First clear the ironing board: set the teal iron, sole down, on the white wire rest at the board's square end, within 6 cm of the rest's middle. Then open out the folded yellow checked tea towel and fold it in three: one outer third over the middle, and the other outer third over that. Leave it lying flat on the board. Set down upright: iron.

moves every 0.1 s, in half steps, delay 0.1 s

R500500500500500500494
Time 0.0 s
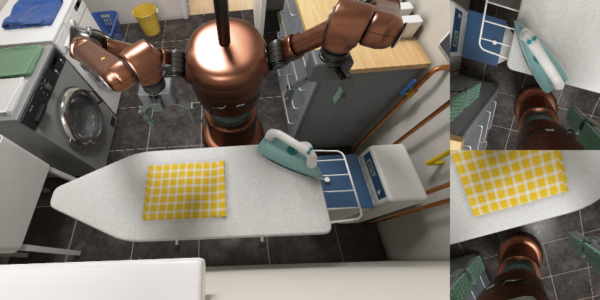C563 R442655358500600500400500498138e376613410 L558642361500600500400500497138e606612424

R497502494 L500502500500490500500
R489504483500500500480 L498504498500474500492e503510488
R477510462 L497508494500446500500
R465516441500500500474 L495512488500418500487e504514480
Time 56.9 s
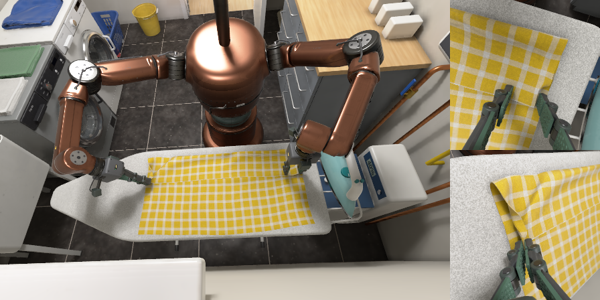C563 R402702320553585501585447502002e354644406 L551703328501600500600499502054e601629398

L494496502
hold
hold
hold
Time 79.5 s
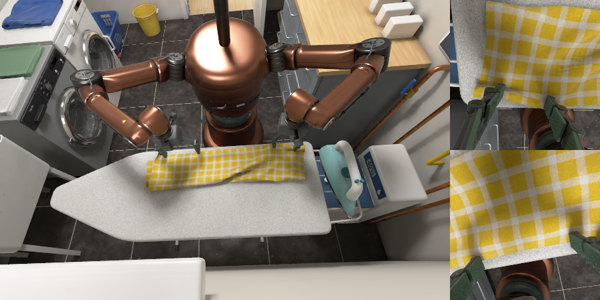C563 R437708353511599501401511497138e356649400 L546701357500600499402500522072e618640408

L500452526
L501464514
hold
L500492502
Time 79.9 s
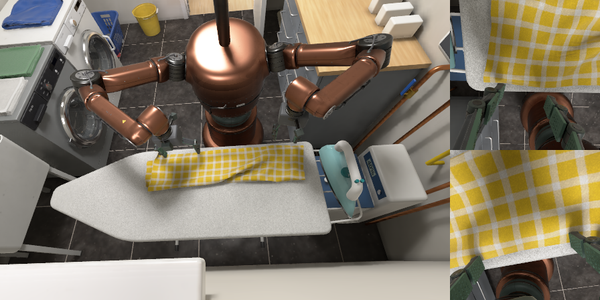C563 R437708353512599501401512497138e356649400 L546695361500600500402500522072e618639410

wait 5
R500502502
hold
R500504502
hold
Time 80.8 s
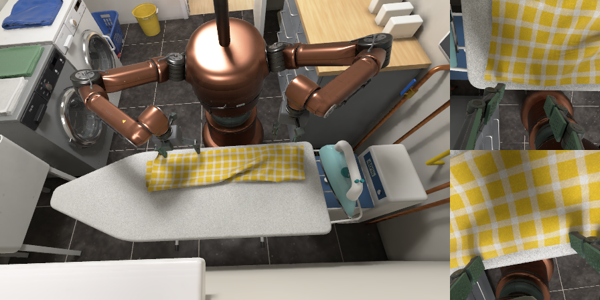C563 R437708353511599500401511497138e356649400 L546694361500600500402500522072e618639409

R494502500
R486502499
R480502498
R476502500
R476502500
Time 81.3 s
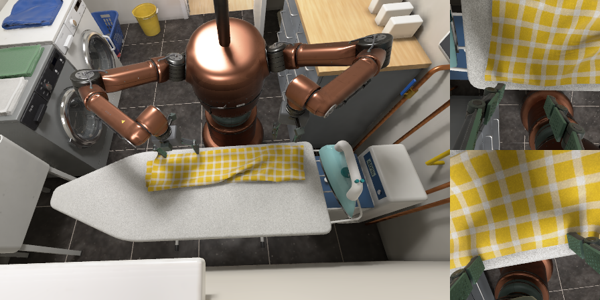C563 R435709353511599501401511497138e355649402 L546694361500600500402500522072e618639409

R478504500
R478504498
R478504498
R484502499
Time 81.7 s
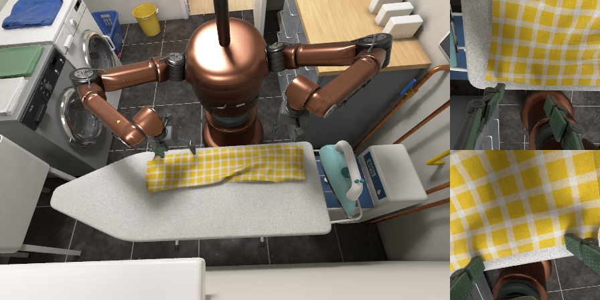C563 R431709353511599501401511497137e353650404 L546694361500600500402500522072e618639409

hold
hold
hold
hold
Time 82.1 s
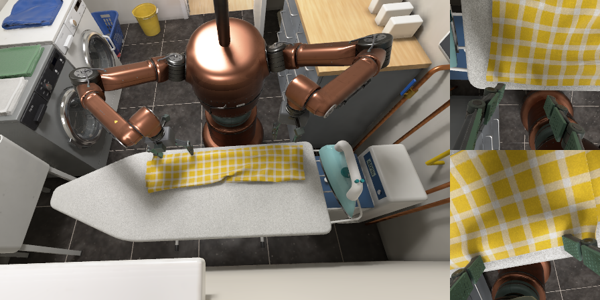C563 R429710353511599501401511497137e353650405 L546694361500600500402500522072e618639409

R500490500 L492500495500498500522
R500478500500500502500 L483502489500494500540
R502460498500500506500 L468504479500490500540e474488474
R508448495499500508500 L454508468500484500540
R528450482499502510500 L436512455500478500540
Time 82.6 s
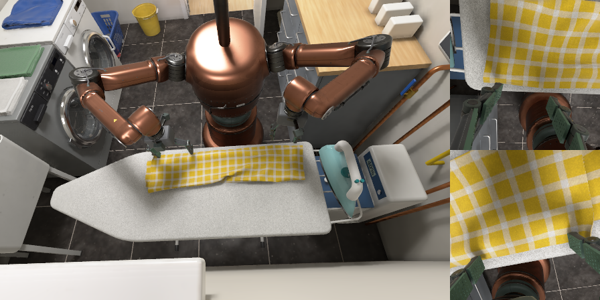C563 R429706352510600500401510497138e354649403 L543694359500600500402500518088e615637406

R549460466499504510500 L421516441500470500540
R570478450501506510500e579474420 L407520432498466500537
R581490440499508510500 L403522430498464500500
R575504444499506508500 L417524439498470500500e421494437
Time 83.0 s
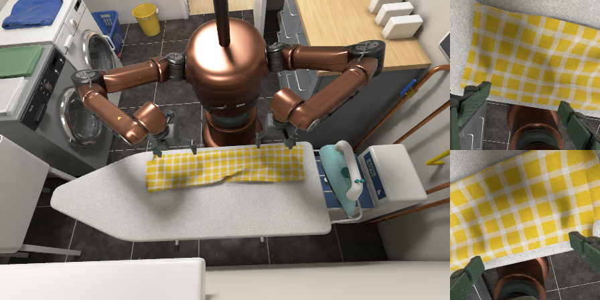C563 R436700348505600500400505499138e361646396 L532696351500600500400500504119e606636396

R560514455498504506500 L434530450498476502500e438500453
R539532467 L457542464498484502500
R522546476498502502500 L476552474
R511546469 L490548469
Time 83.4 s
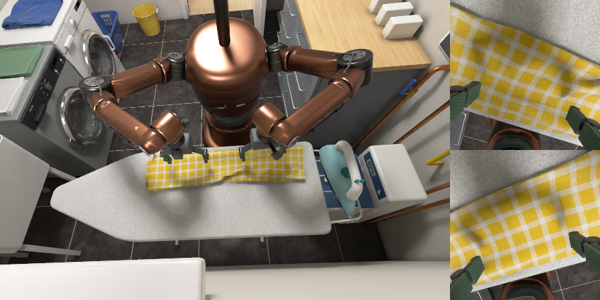C563 R446702340501600500400501502138e373644385 L520701342500600500401500489138e594636387

R504536456 L497536458
R503520440 L501520444
R502510430 L501510436
R502504430 L501502436
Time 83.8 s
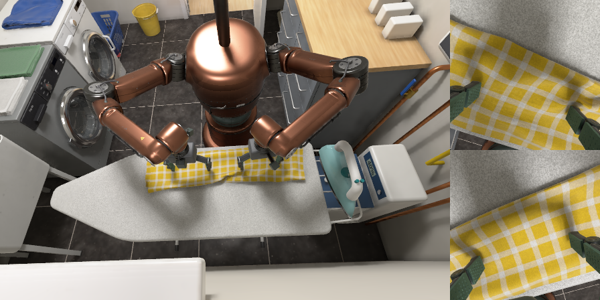C563 R448708332500600500400500503138e377648380 L519708334500600500401500488138e591640382

R501502434 L501500440e471506482
R501500442 L500500446
R500498446e530498482 L500500450
R500498452 L502500454
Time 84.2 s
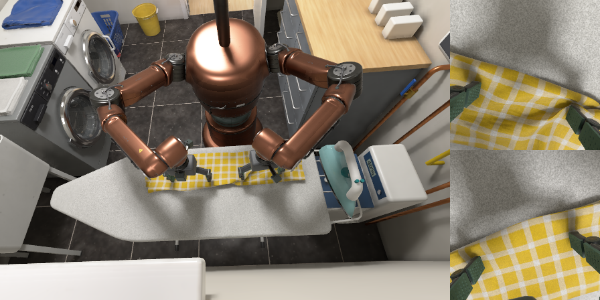C563 R448709321500600500400500503138e382650376 L519709324500600500401500488138e586642379

R500496454 L502496456
R501486462 L501486462
R500472470 L500470470
R499448482 L499448484
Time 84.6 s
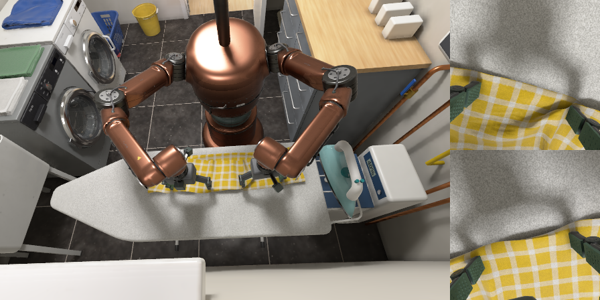C563 R448708313500600500400500503138e387649374 L520708317500600500401500488138e582642377

R500428498 L500428500
R500420526 L500420526
R500422550 L500422548
R499436562 L499434558
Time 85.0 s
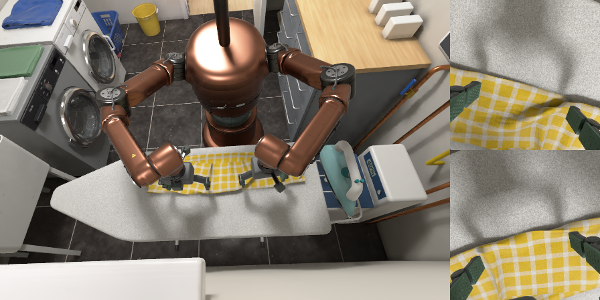C563 R448698313501600500400501503138e388646375 L520698316500600500401499488138e581639378

R499450556 L500450554
R499472538 L499472536
hold
hold
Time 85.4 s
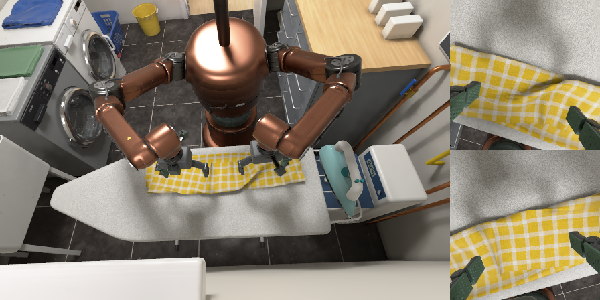C563 R448689322500600499400500503138e384642379 L520689325500600499401500488138e585635382

R500498502
hold
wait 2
R493500507500502500480 L500500504500498500480
R485500515500506500460 L499502510500498500460
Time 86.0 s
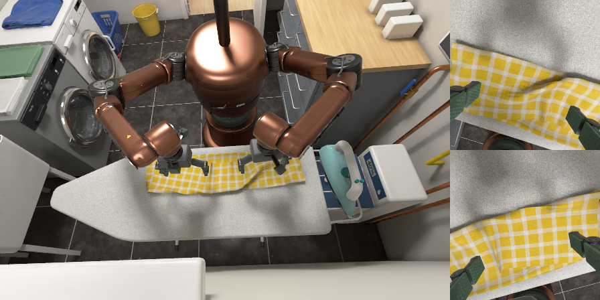C563 R448689322500600500400500503138e384642379 L519689325500600500401500488138e585635382

R470502526500510500500 L499504518e507492509
R459502535500514500460 L498506526500500500460
R448504542502518500460e451494538 L497508532500500500460
R444504546502520500460e444498544 L497510534502500500460
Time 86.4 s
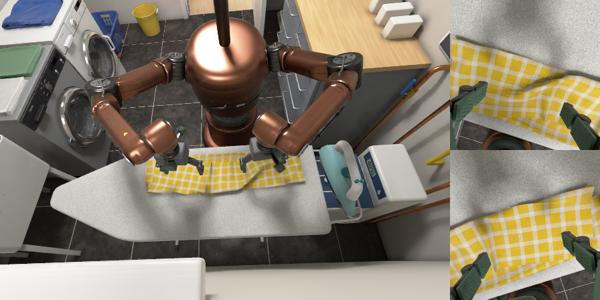C563 R444689326500600499400500507117e380642381 L519690328500600500401500487118e586634383

R442504547502520500460e442500547 L497510536502500500460
R440506547500520500460e442506547 L497510536502500500460
R438506549500520500460e444504552 L495510536500500500460
R440504549502522500460 L495510536500500500460
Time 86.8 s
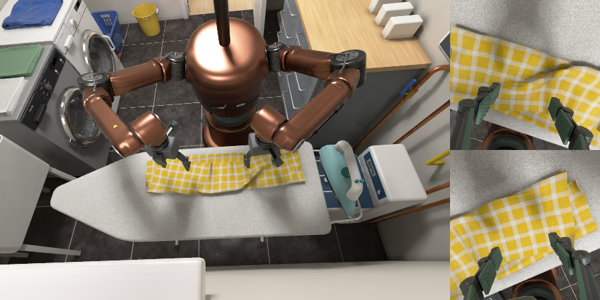C563 R435690333500600500402500518080e370642389 L519691333500600500401500487082e588633385

R440504549502522500465 L495510536500500500460
R440506549502522500500 L497510536502500500460
R442508547502520500500 L497510534502500500465
R448508544502518500500 L497512532
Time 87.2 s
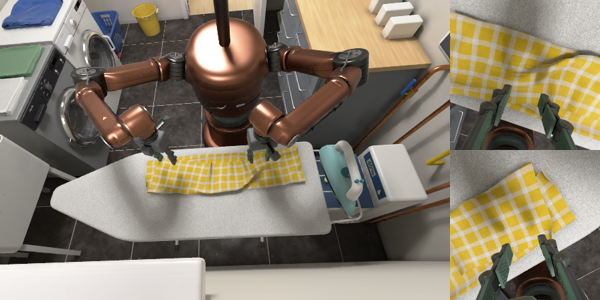C563 R423692342500600500405500532040e359643400 L518693340500600500401500487041e591633387

R461512533502514502500 L498516526
R472520524500510502500 L499524518
R483530515 L499532512
R489540509500504500500 L500542506
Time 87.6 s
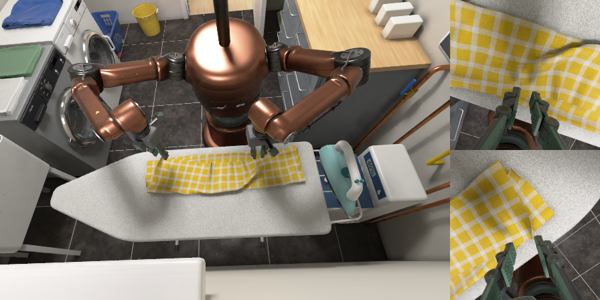C563 R417694347500600500408500539036e354645406 L517696343500600500401500487020e593634387

R494544505 L500544504e502508496
R498542504502500500482 L500542500e502508496
R500530502 L500528502e502508496
R500518502500500500466 L500516502e498506496
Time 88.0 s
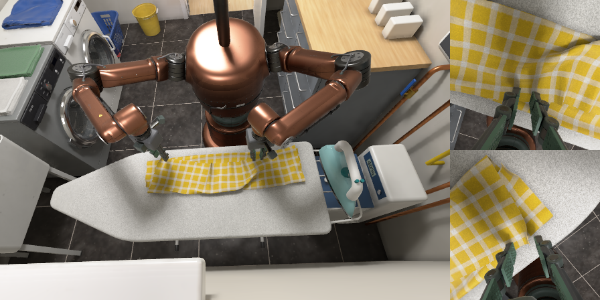C563 R416701348500600500408500540032e353646406 L517703344500600501401500487020e593636386

R500508500
R500504500
hold
hold
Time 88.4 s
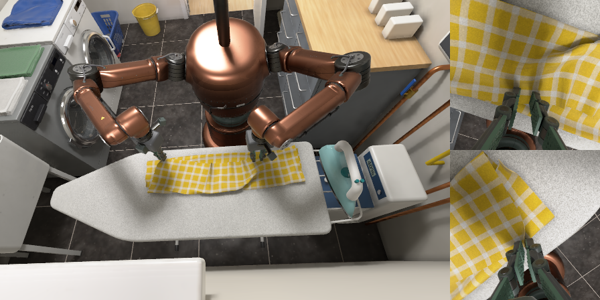C563 R416703348500600500408500540002e353647406 L517705344500600501401500487020e593636386

hold
hold
hold
hold
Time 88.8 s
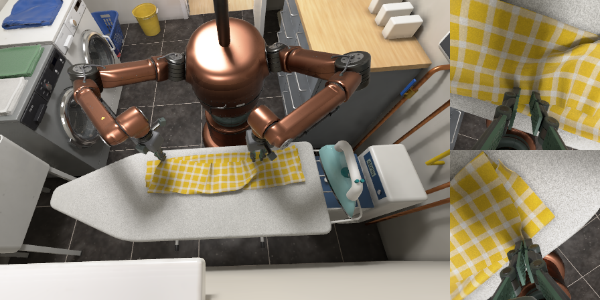C563 R416703348500600500408500540002e353647406 L517705344500600501401500487020e593636386

R488494501500494500500 L500500500
R476492500500488500500 L500502500
R464492499500484500500
R456494498500480500500
R452498498500478500500
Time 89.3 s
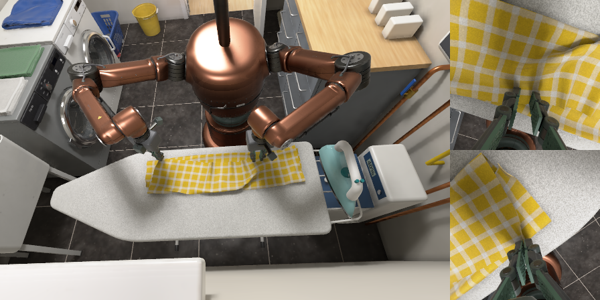C563 R412702348500600500406500534002e351648409 L517705344500600501401500487020e593637386

R450500498500476500500
R454500498500478500500e486500527
R460500499500482502500
R474500500500488502500
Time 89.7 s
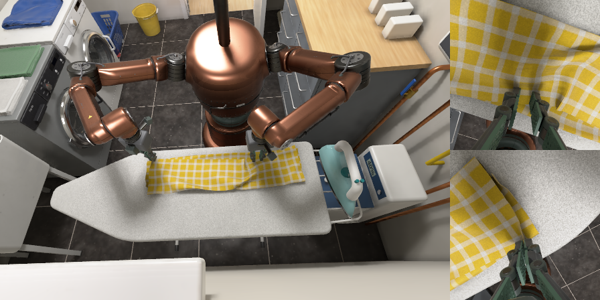C563 R405702347500600500403500523002e349648412 L517705344500600501401500487020e593637386

R486500501
hold
hold
hold
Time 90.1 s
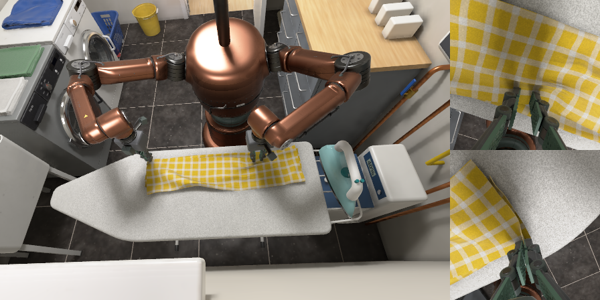C563 R402702347500600500402500518002e348648414 L517705344500600501401500487020e593637386

hold
R510500497500500498500
R519502492500500498510
R521504492500500498507
R515502493500500500516 L502498500500500500503
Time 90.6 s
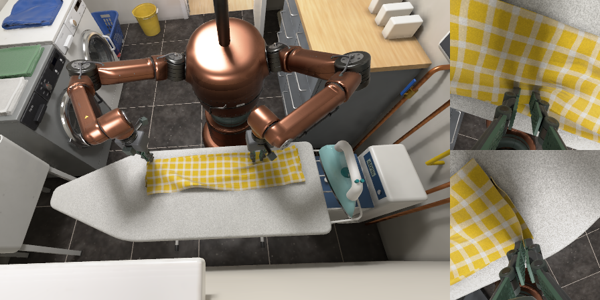C563 R404702346500600500402500518008e349648412 L517705344500600501401500487020e593637386

R508500497 L502486502
R504492498498500500520 L502468500500500500506
R502470500 L504448500
R502442498498498500519 L508432501500500500509
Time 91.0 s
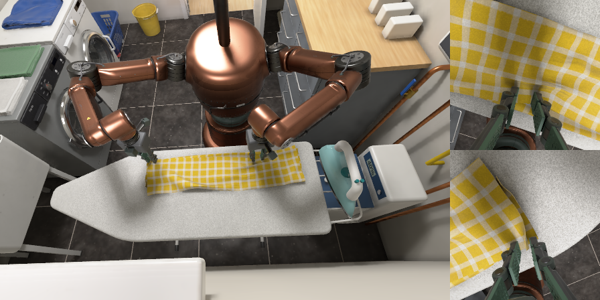C563 R405701346500600500402500518027e349648412 L517701344500600501401500487026e593635387

R513420491500496500500 L526420500
R526408482500492500521 L544410500498502500518
R542398471500488500500e546464450 L564398499e527470540
R553394464500486500518e557458442 L574392498498504500518e528468544
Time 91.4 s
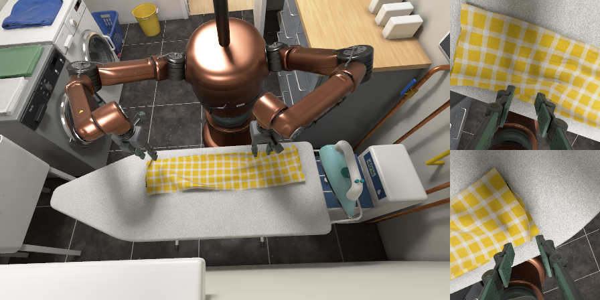C563 R407689344501600500401501516045e352646409 L522689344500600500401500488042e595633389

R551408466500486500500 L576392498
R540432473500490502500 L570402498500504498506
R523460484500494502500 L556424499
L540444501
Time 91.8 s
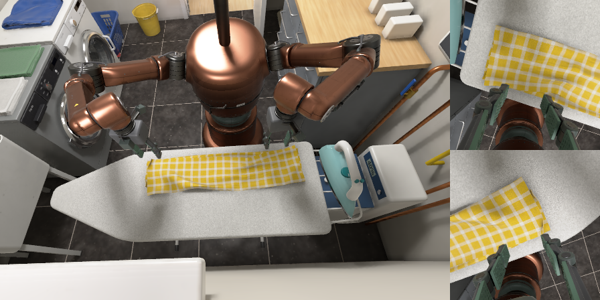C563 R415675338500600500400500508060e361639400 L535671343500600500401500490060e600628397

L522468502
L510484501
hold
hold
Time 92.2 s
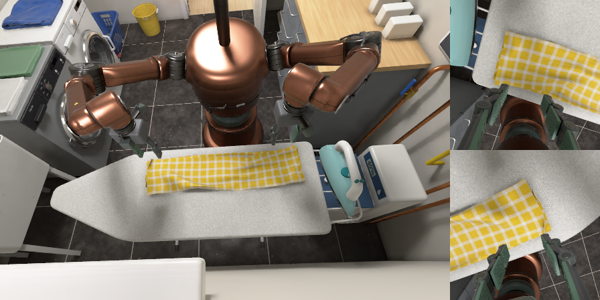C563 R415674338500600500400500508060e362639399 L538667343500600500401500490060e600627398

hold
hold
hold
hold
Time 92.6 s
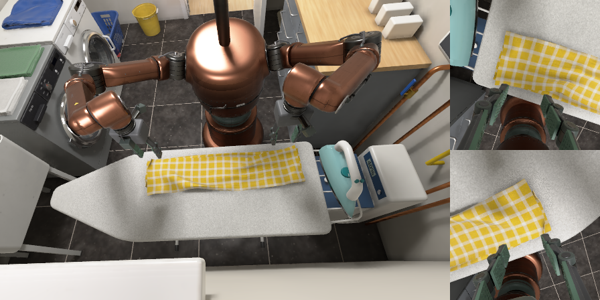C563 R415674338500600500400500508060e362639399 L538667343500600500401500490060e600627398

hold
hold
hold
hold
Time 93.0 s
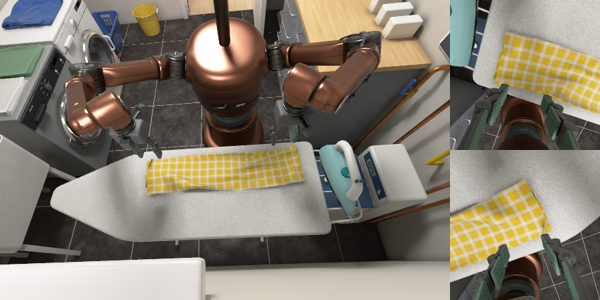C563 R415674338500600500400500508060e362639399 L538667343501600500401501490060e600627398

done
